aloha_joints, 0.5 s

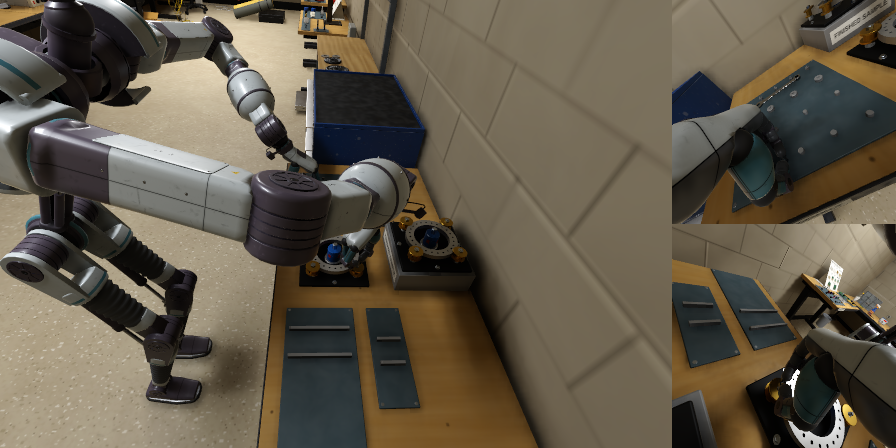R joints 108 19 -108 76 104 -105 -159, 694 -95 862, 0 -1 -100, -81 -58 0, 0, tips 24 43 134, 28 70 136, 9 56 79. L joints 85 77 -98 129 21 -55 81, 539 324 807, 0 -1 -100, -100 -4 0, 0, tips 24 -43 134, 27 -71 136, 9 -55 92. Torso joints 480. Base. Camera 548 -707 1554, 9 74 -66, 100 -5 8
[1.485, 1.336, -1.716, 2.249, 0.369, -0.955, 1.416, 0.00, 0.024, -0.043, 0.134, 0.027, -0.071, 0.136, 0.009, -0.055, 0.092, 1.886, 0.337, -1.885, 1.319, 1.807, -1.830, -2.775, 0.00, 0.024, 0.043, 0.134, 0.028, 0.070, 0.136, 0.009, 0.056, 0.079, 0.480, 0.000, 0.000, 0.000]

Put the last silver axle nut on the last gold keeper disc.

[1.494, 1.342, -1.707, 2.264, 0.388, -0.968, 1.405, 0.00, 0.025, -0.047, 0.132, 0.028, -0.066, 0.134, 0.009, -0.055, 0.087, 1.886, 0.337, -1.885, 1.320, 1.807, -1.830, -2.775, 0.00, 0.026, 0.052, 0.129, 0.029, 0.061, 0.131, 0.009, 0.056, 0.079, 0.480, 0.000, 0.000, 0.000]
